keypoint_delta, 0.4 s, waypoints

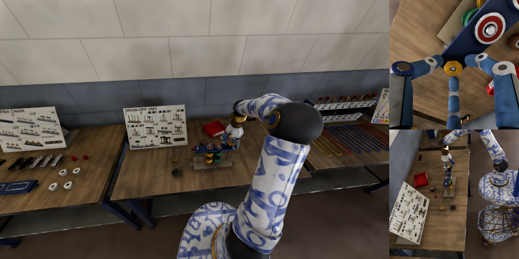R 213 584 504, 0 100 0, -29 -1 96, 39, tips 0 -28 147, 24 14 146, -24 14 146. Base. Camera 1622, 0 68 73, 100 0 0

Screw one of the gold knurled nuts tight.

R500500500537500534462500466t500501500i500500500m500499500 B500500500
